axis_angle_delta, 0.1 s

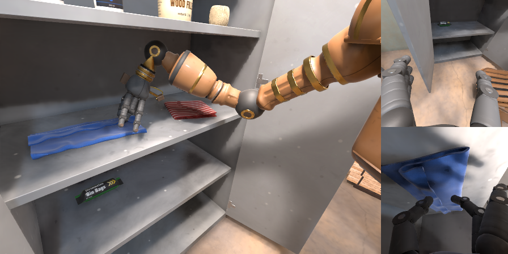R 676 -404 816, 45 27 -85, -51 86 0, 35, tips 0 -33 144, 23 98 134, 0 21 145, -23 98 134. L 404 342 642, 42 -80 -42, -89 -46 -1, 126, tips 0 76 145, 23 -74 147, 0 -74 147, -23 -74 147. Camera 435 136 1074, 2 -89 -46, -100 -5 7

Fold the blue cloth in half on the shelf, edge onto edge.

right position: -0.5 -0.2 -0.4; rotation: -0.73 0.52 0.44 1.1; gripper: 3.0; thumb: 0.0 1.0 0.1; index: 0.0 0.5 -0.4; middle: 0.0 0.0 0.2; ring: 0.0 0.5 -0.4
left position: 0.0 0.0 0.0
